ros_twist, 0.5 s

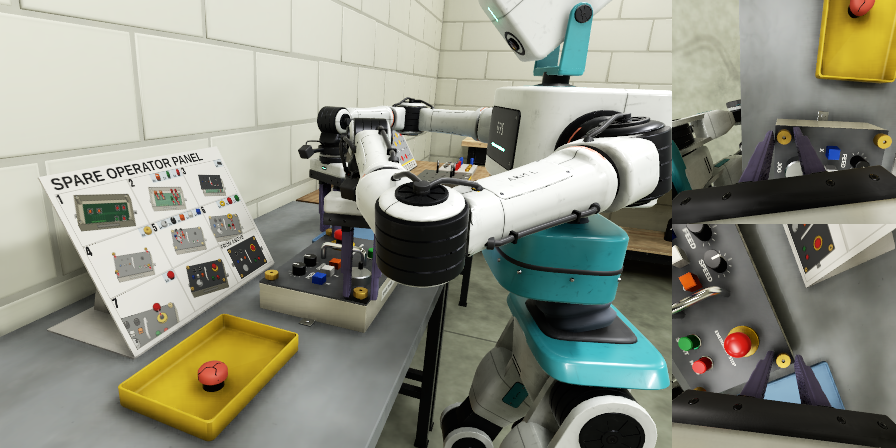R 469 -196 73, 0 0 -100, 69 -73 0, 39. L 372 127 72, 0 0 -100, 100 -7 0, 36. Base. Camera 336 829 407, 11 -95 -30, -99 -13 3

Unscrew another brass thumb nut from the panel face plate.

right_twist: {linear: {x: -0.001, y: 0.001, z: 0.000}, angular: {x: 0.00, y: 0.00, z: -1.43}}
right_gripper: {position: 0.036}
left_twist: {linear: {x: -0.001, y: 0.000, z: 0.000}, angular: {x: 0.00, y: 0.00, z: -1.44}}
left_gripper: {position: 0.036}
cmd_vel: {linear: {x: 0.000, y: 0.000}, angular: {z: 0.000}}
